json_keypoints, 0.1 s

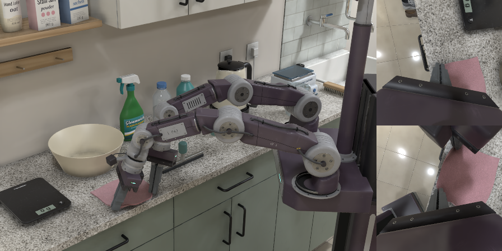R 572 100 900, 16 23 -96, 96 -25 10, 3. L 679 201 899, 37 4 -93, 35 -93 10, 3. Camera 378 1566 1841, 5 -90 -43, -100 -6 0
{"right": {"points": [553.3, 71.7, 1015.3, 561.0, 102.6, 899.0, 583.0, 96.9, 901.2]}, "left": {"points": [635.2, 196.4, 1010.9, 683.4, 190.9, 900.6, 675.5, 211.9, 898.4]}}

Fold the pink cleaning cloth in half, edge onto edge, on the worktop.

{"right": {"points": [557.4, 63.5, 1036.6, 566.7, 94.5, 920.5, 588.8, 88.4, 922.9]}, "left": {"points": [639.9, 193.1, 1032.6, 691.7, 186.8, 923.9, 683.7, 207.7, 921.2]}}
